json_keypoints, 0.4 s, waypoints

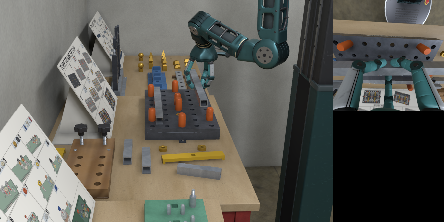R 237 -207 91, 7 1 -100, 45 89 4, 22, tips 0 -15 149, 13 7 149, -25 14 154. Base. Camera 425 1305 599, -4 -93 -37, -100 4 1
{"arm": {"points": [229.4, -207.8, 210.5, 227.9, -225.5, 90.0, 246.8, -187.8, 91.6], "thumb": [0.0, -15.1, 149.1], "index": [12.8, 7.4, 148.7], "middle": [-24.6, 14.2, 153.5]}, "base": [0.0, 0.0, 0.000]}

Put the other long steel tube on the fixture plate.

{"arm": {"points": [224.4, -219.9, 203.6, 225.8, -232.0, 83.4, 238.8, -207.2, 84.3], "thumb": [0.0, -5.8, 144.3], "index": [0.3, -0.2, 140.8], "middle": [1.2, -0.3, 140.1]}, "base": [0.1, 0.0, 0.000]}
